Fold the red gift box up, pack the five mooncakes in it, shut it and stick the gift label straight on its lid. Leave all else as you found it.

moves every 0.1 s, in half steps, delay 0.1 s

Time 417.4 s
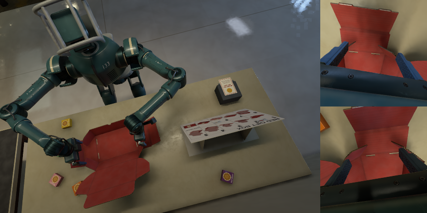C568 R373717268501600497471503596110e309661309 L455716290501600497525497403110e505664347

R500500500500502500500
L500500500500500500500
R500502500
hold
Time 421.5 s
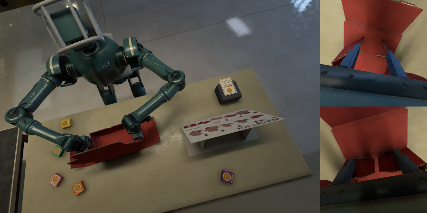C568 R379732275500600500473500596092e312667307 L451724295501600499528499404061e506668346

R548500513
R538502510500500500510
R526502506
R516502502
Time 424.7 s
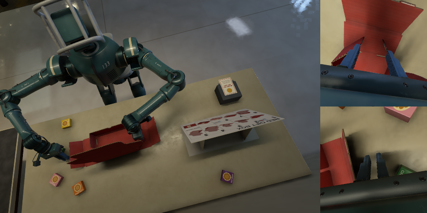C568 R337735261532588466407523473014e273676338 L451724295500600499527499404060e506668346

R570512518505500481497
R564502515505500484500
R551498513
R534496509
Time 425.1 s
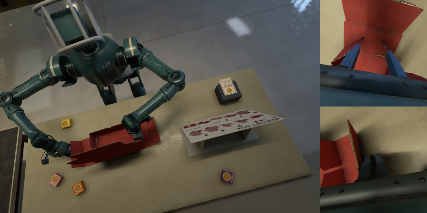C568 R350737265543585468410536474011e275678335 L451724295501600499527499404061e506668346

R518484504500500500503
R512470502500500497517
R519460502502500494500 L498510499
R529458505502500491520e504484495 L500506500e498502499
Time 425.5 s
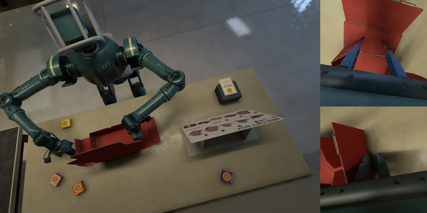C568 R355733266544584469411537475021e276677334 L451724295501600499528499404061e506668346

R539462508503500487500 L500504500e498498499
R548468510505498484520 L500504500
R551482513505498481500 L500504500
R552494515505500481513
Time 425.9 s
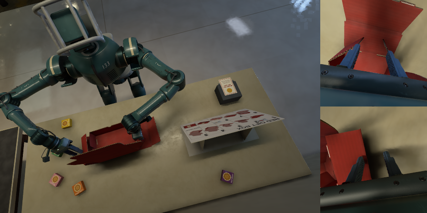C568 R364724268553580471415547476054e277675332 L451723295500600499527499404061e506668346

R552496515504500488500
R552494515
R554494515498500509500
R554496512495500519493
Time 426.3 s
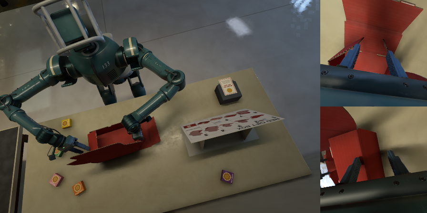C568 R374722271559576473419554477062e280675329 L451723295500600500527500404061e506668346

R550502511493498528500
R539508508491500534493
R526514506490500535500
R515518504491500534503
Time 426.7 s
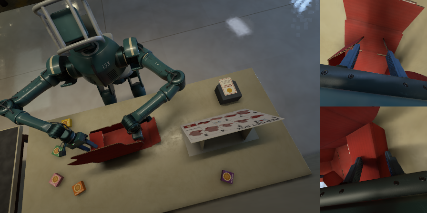C568 R385722274541585468409533474051e293669317 L451723295500600500527500404061e506668346

R504524501494500523500e536486477
R498528499497500510494e519496489
R492530497498500506500
R490530497498500509488
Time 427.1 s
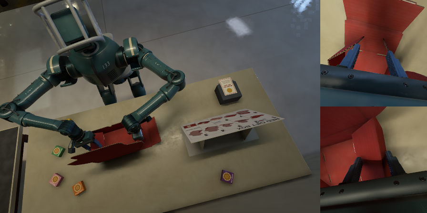C568 R386727274528589464406519473051e298667314 L451723295500600500527500404061e506668346

R488528496498500512500
R485522496497500513486
R484524495498500516500
R482526493498502519490
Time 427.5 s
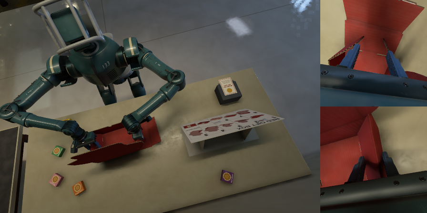C568 R384730274523589462405512472037e300667313 L451723295500600499527499404061e506668346

R479530494499502517490
R478532493499502514490
R479532494501502511490
R482530493504502508490
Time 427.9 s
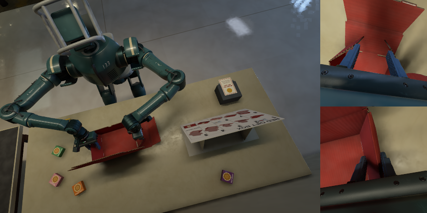C568 R383731274515590458404503472031e303666311 L451724295500600500527500404061e506668346

R484528495502502507490
R484526495502502507490
R485526496503502505490
R488524496503502505490
